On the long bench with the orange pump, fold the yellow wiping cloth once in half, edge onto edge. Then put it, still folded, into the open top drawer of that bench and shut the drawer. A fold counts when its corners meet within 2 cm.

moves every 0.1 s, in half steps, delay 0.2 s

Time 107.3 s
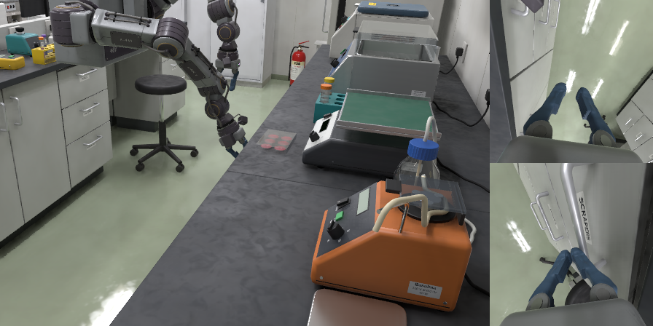C524 R505647583548587487584450477000e452552565 L487605635500600500404500527016e468507673

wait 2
L504498500
L505498498
hold
L504500500
hold
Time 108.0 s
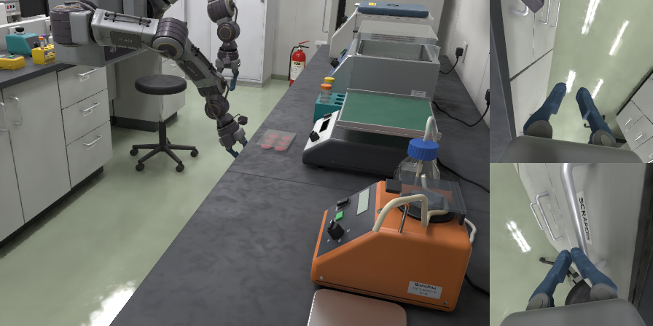C524 R505647583548587487584450477000e452552565 L487605635500600500404500527016e468507673

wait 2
R488492504499500502540 L503498499500500500540
R468482509500500506540 L503498499500500500540
R441472517502500512540 L501500498500500500540
R420464522505500515540 L498502499500500500540
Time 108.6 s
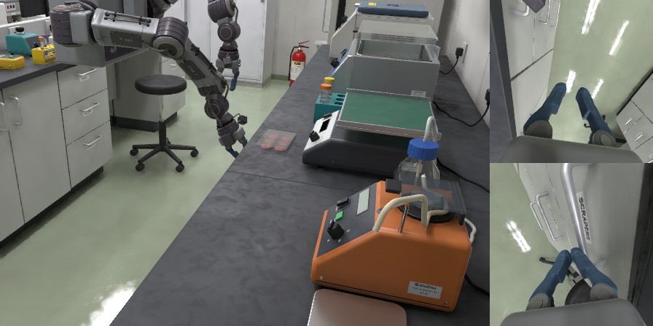C524 R503646583547587487584451477006e452550565 L488605635500600500404500527016e468507673

R411460525505500515540 L498500499500500500540
R413458523505500515540 L500500500500500500540
R428468519503500514540e496468488 L500500500500500500535
R447476515
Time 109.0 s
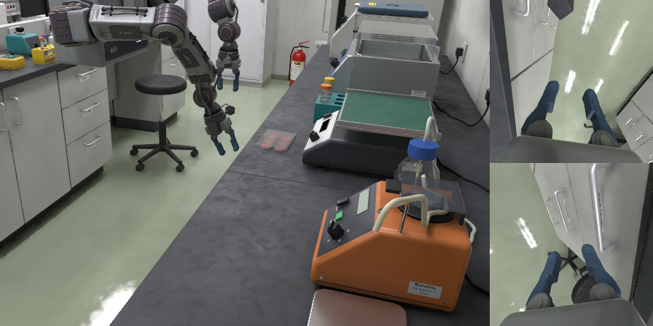C524 R489639587541591490588458476040e451541562 L488605635500600500404500527046e468507673

R468488509
hold
hold
hold
